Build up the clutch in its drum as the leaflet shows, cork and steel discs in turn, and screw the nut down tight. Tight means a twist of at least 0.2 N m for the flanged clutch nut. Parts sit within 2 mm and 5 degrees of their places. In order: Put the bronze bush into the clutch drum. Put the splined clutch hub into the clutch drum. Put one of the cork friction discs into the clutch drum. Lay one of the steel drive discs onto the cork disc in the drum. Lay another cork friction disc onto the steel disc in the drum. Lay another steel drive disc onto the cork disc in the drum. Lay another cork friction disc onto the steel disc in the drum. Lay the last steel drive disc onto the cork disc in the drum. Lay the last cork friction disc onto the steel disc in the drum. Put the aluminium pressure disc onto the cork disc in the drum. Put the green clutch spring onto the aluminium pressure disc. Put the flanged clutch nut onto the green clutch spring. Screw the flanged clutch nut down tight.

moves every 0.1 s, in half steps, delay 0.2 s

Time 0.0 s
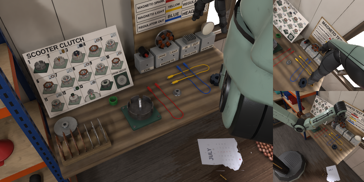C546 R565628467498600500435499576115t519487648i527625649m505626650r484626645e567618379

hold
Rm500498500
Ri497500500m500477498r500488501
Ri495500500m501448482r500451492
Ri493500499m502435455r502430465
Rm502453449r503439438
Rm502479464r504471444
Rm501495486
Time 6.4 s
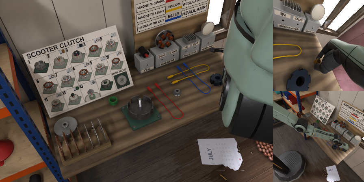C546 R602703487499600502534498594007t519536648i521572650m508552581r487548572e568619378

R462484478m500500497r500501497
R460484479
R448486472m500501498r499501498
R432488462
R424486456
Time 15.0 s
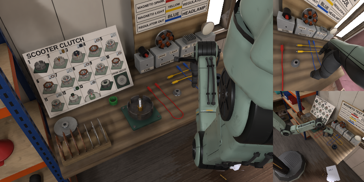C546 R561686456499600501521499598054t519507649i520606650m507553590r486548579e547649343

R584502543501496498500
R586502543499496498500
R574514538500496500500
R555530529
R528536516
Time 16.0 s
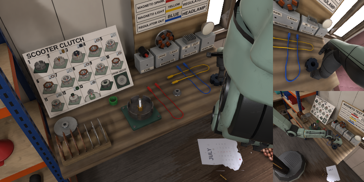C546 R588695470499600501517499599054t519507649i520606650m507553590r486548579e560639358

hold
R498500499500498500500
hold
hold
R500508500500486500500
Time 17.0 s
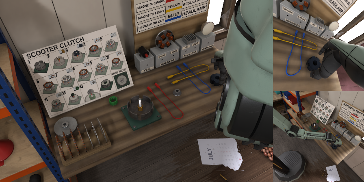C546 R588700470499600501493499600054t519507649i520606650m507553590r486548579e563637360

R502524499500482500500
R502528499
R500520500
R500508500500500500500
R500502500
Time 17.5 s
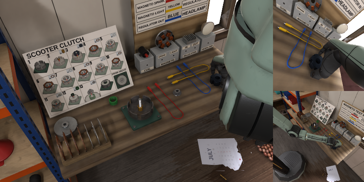C546 R588707470499600501478499598054t519507649i520606650m507553590r486548579e566634363

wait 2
Rt500503500i500499500
Rt500507500i500495500
hold
Rt500505500i500495500
Rt500504500i500495500
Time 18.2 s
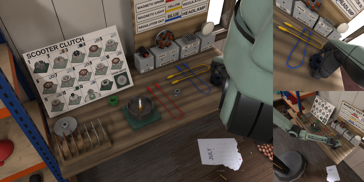C546 R588707470499600501478499598048t519511649i520603650m507553590r486548579e567633363

Rt500504500i500495500
Rt500504500i500495500
Rt500504500i500495500
Rt500499500i499500500
Rt501510499i501490499m501500498r500500499
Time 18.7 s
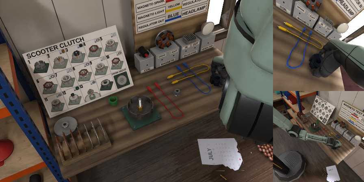C546 R588707470499600501478499598040t519516649i520596650m507553590r486548579e567633363

R500496500t501520497i502480497m501500496r500500496
R499476498500498500500t502529495i503472495
R494454495500494500500m500500496r500500496
R466448483502488499500t502529494i504471494m500500496r500500497
R430454469500482500500t502529494i504472494m500500496r500500497
R409466457498478501500m500500496r500501497
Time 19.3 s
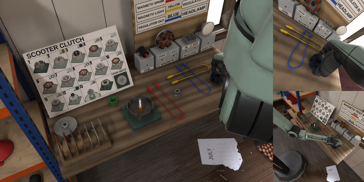C546 R586701469499600501475499597035t519519648i519593650m508553585r486548575e566635362

R404470452500478500500m500500496r500501497
R402478453500480500500
R403478457499480502500m500500497r500501497
R404476458499480502500
R403472457498480501500m500501497r500501498
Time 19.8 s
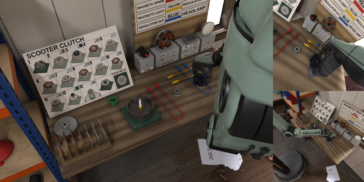C546 R561693457499600501457498590035t519519648i520593650m508553579r486549571e556644350

R404470454498480501500
R406468453499480502500r500502499
R406470453499478502500
R407470455499478502500
R407472457499480502500
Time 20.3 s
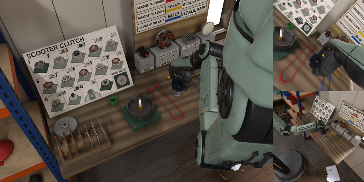C546 R535686444499600501440499580035t519519648i520593650m508554576r486551568e547650340

R405474456498480501500
R406474453500480500500
R408474453501480502500
R411476454499480502500
R417482463499480502500
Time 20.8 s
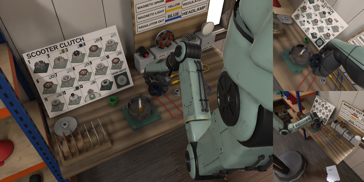C546 R509680431499600501426499567035t519519648i521593650m508554576r486552568e540652334

R447502477499486502500
R478520490499492502500
R495518497
R498504501501498502500
R498496501
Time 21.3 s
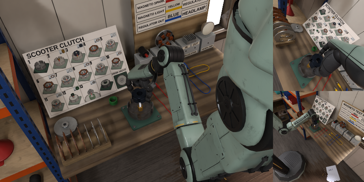C546 R494681424499600500418499557035t519520648i521593650m508554576r486552568e536653331

hold
hold
hold
R496522499496502493500
R492544500490502488500
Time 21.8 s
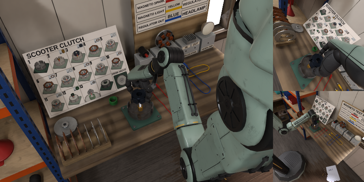C546 R494681424498600500417498556035t519520648i520593650m508554576r486552568e536653331

R490542501490502488500
R492526502495502491500
R496512501
R499502498499500498500
hold
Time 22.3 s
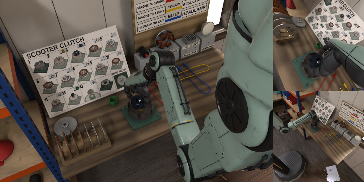C546 R492691424507600494419509558035t519519648i520593650m508554576r486552568e534652333

R498496501
hold
hold
R499498502499502498500
R499500504496502495500
R499504504
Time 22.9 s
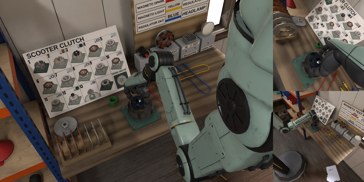C546 R492691424507599493419510558035t519519648i520593650m508554576r486552568e534652334

R499506502
R500506500
R499502498
R499500498
R501500498
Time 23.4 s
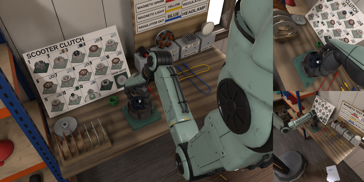C546 R493692425509599492420513558035t519519648i520592650m508554576r486552568e534651335

hold
R503498497
R503498495
R503498495
R503498497501500504500
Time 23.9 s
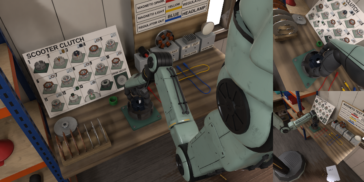C546 R493693424509599492420513558035t519519648i520592650m508554576r486552568e534652334

R502498499504502507500
R501498498507502508500
R503498497507500508500
R504500499504500507500
R502502499504500505500
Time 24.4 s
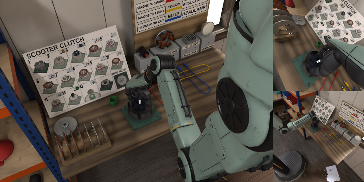C546 R493694424504600495420506559035t519519648i520592650m508554576r486552568e536653330

R500500500
hold
hold
R500496500
R500498500
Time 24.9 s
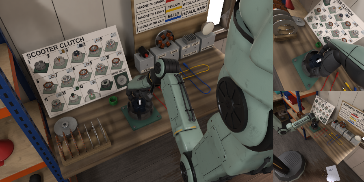C546 R493694424501600497419503559035t519519648i520592650m508554576r486552568e536653329

R500508500
R502516499
R502514499
R500510500
R500506500t502520497i502480497m500500502r500498502
Rt501505499i500495499m500499509r500497508
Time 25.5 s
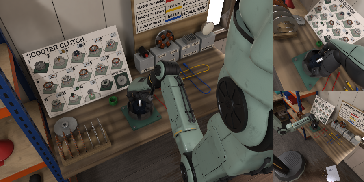C546 R494698424501600497419503559035t519519648i521592650m508554575r486552568e536653329

Rt500495500i499506500m500498514r500498507
Rt499494500i499507500m500499513r500497508
Rt499494500i499507500m500500508r500499506
Ri498507499m500501505
Ri498506499m499501504
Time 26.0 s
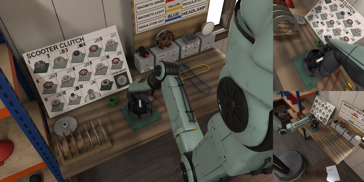C546 R494698424501600497419502559040t519515649i520595650m508552588r486548577e536653328

R498502501500500500500t500496500i498506499
hold
R500502500i499507500
Rt501497500m501500500
hold
Ri498506500m501499499
hold
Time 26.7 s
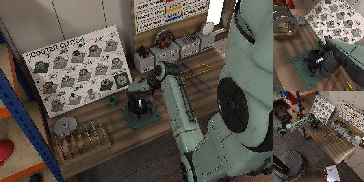C546 R494698424501600497419502558043t519514648i520599650m508553592r486548580e536653329

R500500500m500499498
R500494500t501496500
R501488502
R501488502m500499498
hold
Ri498505499
hold
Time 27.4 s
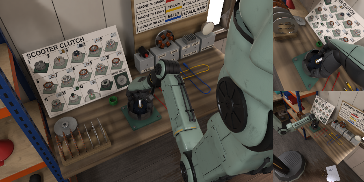C546 R494696424501600497419503558045t519512648i520600650m508552590r486548580e536653329

hold
R500488500t501498500i498505499e499492498
R501472502e499476498
R500460500t501499501i498504500e499464498
R500452500t500502500i500499500e500460500
R499454498i501496501m500501501e500460500
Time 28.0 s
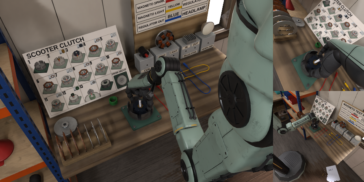C546 R494691424501600497419502559049t520510649i518604649m508552589r486548580e536649329

R500458500i502496501e500460500
R500460500e500460500
R500462500i501498500e500460500
R500470500e501460498
R499486498e501472496
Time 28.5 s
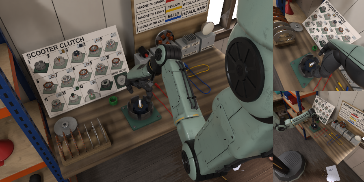C546 R494678424501600497419502559045t520513649i519600650m508553590r486548580e536637329

hold
R500500500
hold
hold
R485496484504492501500t499501500i500499500
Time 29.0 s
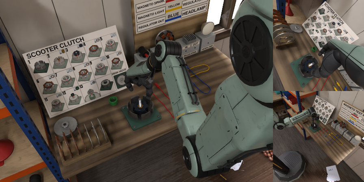C546 R494677424501600497419502559044t520513649i519599650m508553590r486548580e536634329

R467494466510482499500t499505500i500496500
R454494453512474498500t500508500i500492500
R446492447515470500500t500511500i500490500
R443496444515468500500t500511500i500489500
R443498444515468500500t500510500i501489500
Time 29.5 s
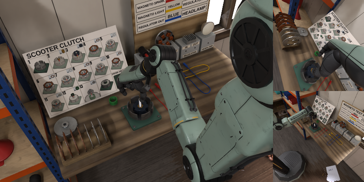C546 R486675417501600505411499546036t520518649i519593650m508553590r486548580e536635324

R441498445515468502500t500509500i501489500
R443498442515468502500t500509500i501488500
R444496440515468502500t500510500i501489500
R444494440515468500500t500510500i500495500
R444496442515468500500t500501499i500497499
